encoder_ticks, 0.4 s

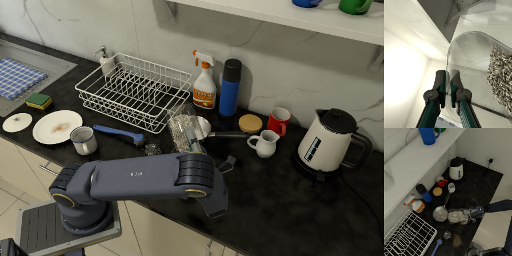R joints 33 60 20 116 68 105 -79, 434 107 1099, -5 87 49, 0 49 -87, 5. Camera 257 -434 1700, 23 66 -72, 95 -32 1
2423,2734,2279,3369,2824,3248,1149,5

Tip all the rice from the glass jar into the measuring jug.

2451,2764,2314,3361,2811,3242,1154,0
